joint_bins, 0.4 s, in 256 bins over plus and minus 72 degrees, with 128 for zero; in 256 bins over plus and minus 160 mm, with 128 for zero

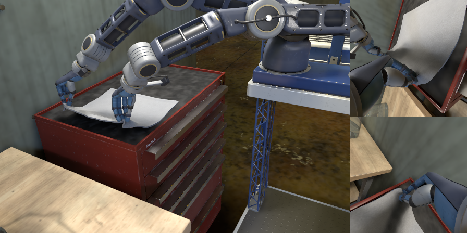R joints 51 67 -19 65 73 15 -46, 595 -757 69, 21 1 -98, 37 -93 7, 0, tips 14 30 104, 14 43 105, 5 38 53, -9 36 47. L joints -59 79 -18 32 -129 -48 99, 589 -505 68, 21 1 -98, 32 94 8, 0, tips 13 -33 105, 18 -45 106, 5 -44 106, -11 -38 103. Torso joints 731. Camera 1227 69 518, -75 -46 -47, -51 86 -4

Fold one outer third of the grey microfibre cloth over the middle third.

139 121 142 137 140 123 108 1 128 128 128 128 128 128 128 128 128 128 128 128 122 112 134 161 135 150 112 0 128 128 128 128 128 128 128 128 128 128 128 128 128
